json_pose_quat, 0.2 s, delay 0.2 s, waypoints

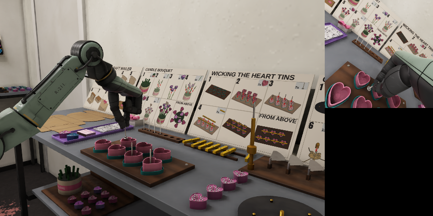R 507 -17 114, 7 0 -100, 100 0 7, 0, tips 20 43 149, 23 60 150, 8 53 78, -13 51 69. Base. Camera -26 -736 329, 68 71 -19, 72 -70 0
{"arm": {"position": [0.507, -0.017, 0.114], "rotation": [0.026, 0.707, 0.707, 0.025], "gripper": 0.000, "thumb": [0.020, 0.043, 0.149], "index": [0.023, 0.060, 0.150], "middle": [0.008, 0.053, 0.078], "ring": [-0.013, 0.051, 0.069]}, "base": [0.000, 0.000, 0.000]}

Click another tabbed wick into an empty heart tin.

{"arm": {"position": [0.461, -0.027, 0.105], "rotation": [0.020, 0.707, 0.707, 0.027], "thumb": [0.022, 0.053, 0.146], "index": [0.024, 0.056, 0.148]}}
